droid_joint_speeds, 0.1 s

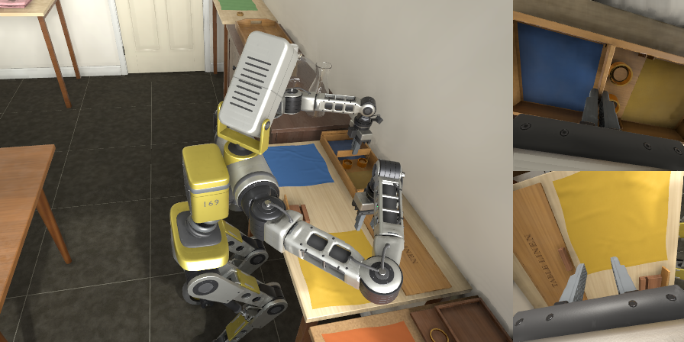R joints 95 58 -75 119 102 -105 -21, 367 -226 145, 0 0 -100, -100 10 0, 40. L joints 89 25 -84 54 86 -94 25, 590 205 62, 0 0 -100, -8 -100 0, 5. Torso joints 282. Base. Camera -198 -786 936, 26 71 -65, 95 -29 6

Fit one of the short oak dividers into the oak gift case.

[0.00, 0.00, 0.00, 0.00, 0.00, 0.00, 0.00, 0.64, -0.14, -0.01, -0.01, -0.04, -0.06, 0.12, -0.03, 1.00, 0.000, 0.000, 0.000, 0.00]
